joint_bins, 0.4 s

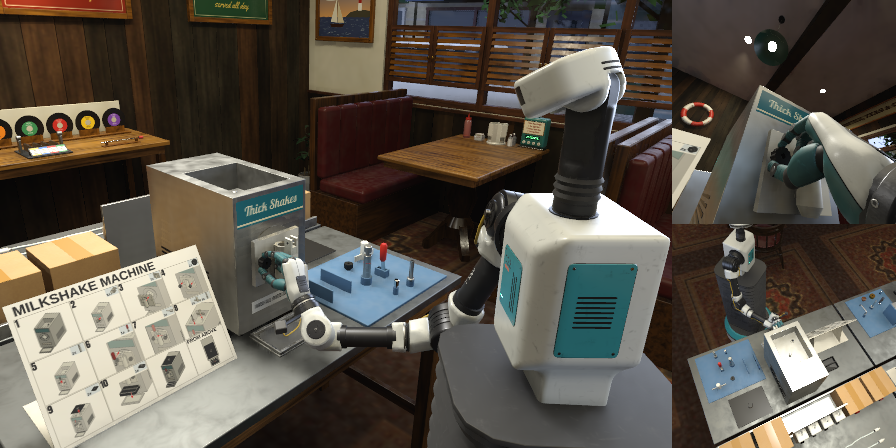R joints 11 16 76 -121 -60 141, 545 -391 216, 77 -64 0, -17 -19 97, 13, tips 22 27 124, 19 65 126, 6 45 69, -10 42 62, -22 41 56. Torso joints 336. Base. Camera 346 708 759, 2 -93 -36, -100 -4 3

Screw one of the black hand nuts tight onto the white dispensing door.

128 128 128 128 128 128 49 128 109 133 124 147 134 128 128 128 128 128 128 128 128 128 128 128 128 128
